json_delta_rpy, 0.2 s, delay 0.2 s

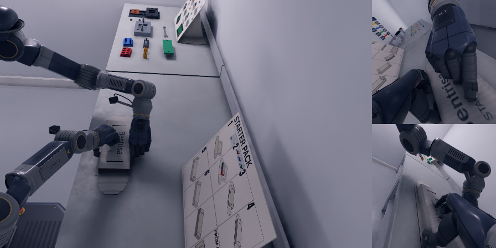R 420 8 881, 14 28 -95, 46 83 31, 43, tips 20 9 120, 14 90 123, 6 44 75, -10 40 66, -22 39 60. L 513 -5 856, -10 0 -99, -2 100 0, 26, tips 17 -18 107, 16 -76 108, 7 -43 75, -10 -40 67, -22 -39 60. Base. Camera 571 -805 1634, 12 78 -61, 99 -7 10

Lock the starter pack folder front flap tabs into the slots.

{"right": {"position": {"x": -0.7, "y": -0.4, "z": -0.5}, "rotation": {"roll": 0.0, "pitch": -0.1, "yaw": -0.7}, "grip": 0.29, "thumb": {"thumb_x": 2.5, "thumb_y": -0.2, "thumb_z": 0.1}}, "left": {"position": {"x": 1.7, "y": 0.6, "z": -0.3}, "index": {"index_x": 0.0, "index_y": 1.2, "index_z": 1.1}}}
